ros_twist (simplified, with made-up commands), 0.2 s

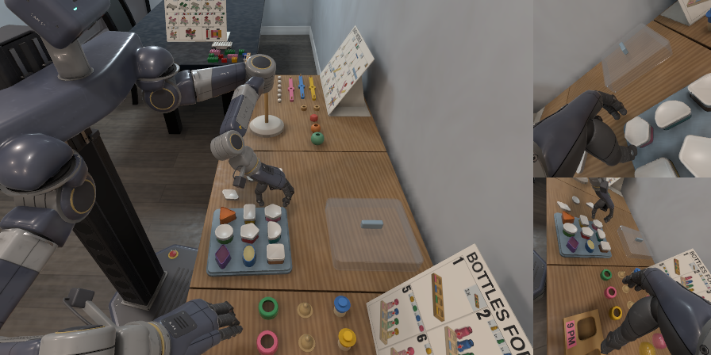R 400 -361 212, 0 0 -100, 50 86 0, 96, tips 15 -12 123, 21 106 124, 4 106 125, -13 107 122, -28 104 102. L 434 96 75, 2 -1 -100, -96 -28 -2, 54, tips 15 -12 124, 24 -81 125, 6 -81 126, -10 -40 65, -21 -39 59. Camera 564 -514 759, -17 71 -68, 97 22 -2

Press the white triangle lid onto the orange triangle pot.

right_twist: {linear: {x: 0.000, y: 0.000, z: 0.000}, angular: {x: 0.00, y: 0.00, z: 0.00}}
right_gripper: {position: 0.096}
right_thumb: {thumb_x: 0.000, thumb_y: 0.000, thumb_z: 0.000}
right_index: {index_x: 0.000, index_y: 0.000, index_z: 0.000}
right_middle: {middle_x: 0.000, middle_y: 0.000, middle_z: 0.000}
right_ring: {ring_x: 0.000, ring_y: 0.000, ring_z: 0.000}
right_little: {little_x: 0.000, little_y: 0.000, little_z: 0.000}
left_twist: {linear: {x: -0.012, y: 0.110, z: 0.033}, angular: {x: 0.01, y: 0.00, z: 0.52}}
left_gripper: {position: 0.062}
left_thumb: {thumb_x: -0.001, thumb_y: 0.021, thumb_z: 0.000}
left_index: {index_x: 0.000, index_y: -0.022, index_z: 0.000}
left_middle: {middle_x: 0.000, middle_y: -0.023, middle_z: 0.000}
left_ring: {ring_x: 0.000, ring_y: 0.002, ring_z: 0.005}
left_little: {little_x: 0.000, little_y: 0.000, little_z: 0.000}
